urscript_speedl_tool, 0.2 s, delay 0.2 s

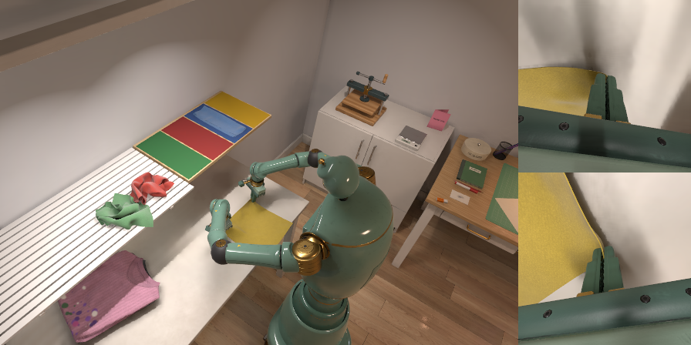R 83 1470 1277, -7 100 -5, -56 0 83, 2. L -64 1471 1082, 6 98 20, -63 -12 77, 2. Base. Camera 2302, 5 70 71, 100 -8 0

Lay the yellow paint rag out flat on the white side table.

speedl(in_tool([0.000, 0.000, 0.000, 0.00, 0.00, 0.00]), a=5) # right
rq_move(243) # right
speedl(in_tool([0.000, 0.000, 0.000, 0.00, 0.00, 0.00]), a=5) # left
rq_move(252) # left
set_base([0.090, 0.000, 0.00])
